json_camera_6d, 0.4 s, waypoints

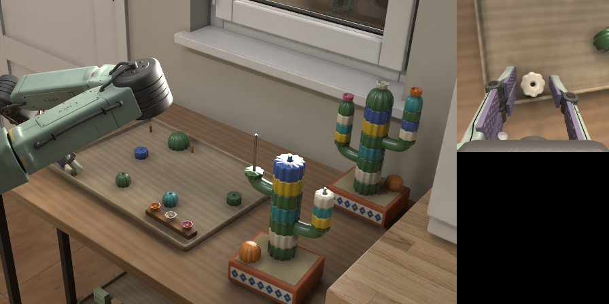R -384 24 1569, 37 60 71, 63 40 -67, 46. Base. Camera 860, 3 -86 -50
{"arm": {"position": [-0.384, 0.024, 1.569], "rotation": [0.685, -0.694, 0.223, 0.625, 0.402, -0.669], "gripper": 0.046}, "base": [0.000, 0.000, 0.000]}

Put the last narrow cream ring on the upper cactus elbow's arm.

{"arm": {"position": [-0.384, 0.026, 1.570], "rotation": [0.685, -0.694, 0.224, 0.627, 0.404, -0.666], "gripper": 0.027}, "base": [0.000, 0.000, 0.000]}
